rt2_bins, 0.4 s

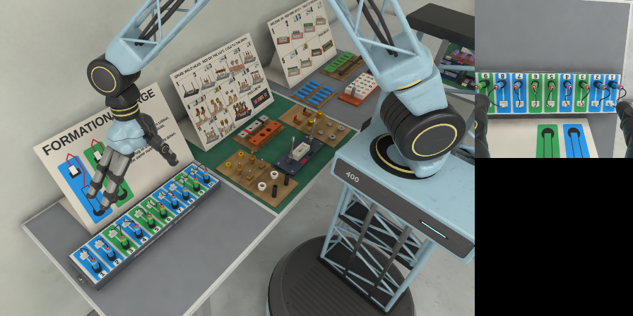R 539 -420 247, 5 16 -99, 99 10 7, 152, tips 0 -93 176, 30 125 157, 0 91 178, -30 124 157. Base. Camera 779 184 915, -48 -52 -70, -74 67 1

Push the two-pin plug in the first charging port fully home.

1 128 128 128 128 128 128 0 128 128 128 128 128 128 128 128 128 128 128 128 128 128 128
